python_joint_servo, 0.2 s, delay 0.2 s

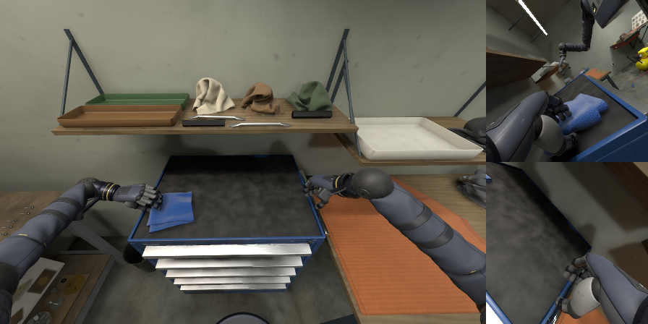R joints 25 55 -24 128 48 -81 29, 472 -243 1062, 0 -1 -100, 96 29 0, 37, tips 15 21 124, 21 73 126, 4 73 125, -13 73 122, -28 75 109. L joints 34 55 -36 61 133 -92 -102, 483 341 990, 0 -56 -83, -1 83 -56, 32, tips 15 -24 124, 21 -70 126, 4 -70 126, -13 -71 121, -27 -72 109. Torso joints 814. Base. Head 0 41. Camera 134 0 1534, 75 0 -66, 0 -100 0
right.servo_j([0.435, 0.955, -0.416, 2.234, 0.844, -1.411, 0.499])
right.gripper.move(0.037)
right.move_thumb(0.015, 0.021, 0.124)
right.move_index(0.021, 0.073, 0.126)
right.move_middle(0.004, 0.073, 0.125)
right.move_ring(-0.013, 0.073, 0.122)
right.move_little(-0.028, 0.075, 0.109)
left.servo_j([0.601, 0.956, -0.630, 1.064, 2.326, -1.600, -1.772])
left.gripper.move(0.032)
left.move_thumb(0.015, -0.024, 0.124)
left.move_index(0.021, -0.070, 0.126)
left.move_middle(0.004, -0.070, 0.126)
left.move_ring(-0.013, -0.071, 0.121)
left.move_little(-0.027, -0.072, 0.109)
torso.move(0.814)
base.move(0.000, 0.000, 0.000)
head.move(0.001, 0.722)

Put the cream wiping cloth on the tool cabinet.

right.servo_j([0.433, 0.956, -0.414, 2.237, 0.844, -1.410, 0.500])
right.move_thumb(0.015, 0.020, 0.124)
right.move_index(0.021, 0.073, 0.125)
left.servo_j([0.568, 1.053, -0.596, 1.147, 2.324, -1.525, -1.695])
left.gripper.move(0.031)
left.move_thumb(0.015, -0.023, 0.124)
left.move_index(0.021, -0.071, 0.125)
left.move_ring(-0.012, -0.070, 0.122)
